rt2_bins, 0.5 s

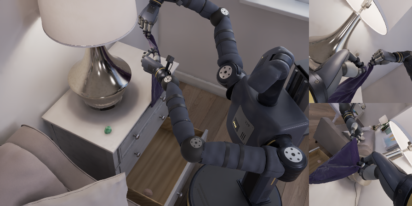R 358 -573 1056, 26 2 -97, 60 78 17, 0, tips 19 51 120, 28 57 126, 5 40 119, -10 42 56, -22 42 51. L 368 -435 1062, -42 -90 -13, -90 44 -8, 0, tips 14 -39 125, 24 -48 125, 7 -50 126, -10 -43 56, -22 -42 51. Camera 692 661 2007, -19 -63 -75, -96 28 1

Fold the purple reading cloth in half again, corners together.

0 129 128 172 149 105 123 255 128 128 128 128 128 128 128 128 128 128 128 128 128 128 128 127 129 173 128 128 130 255 128 128 128 128 128 128 128 128 128 128 128 128 128 128 128
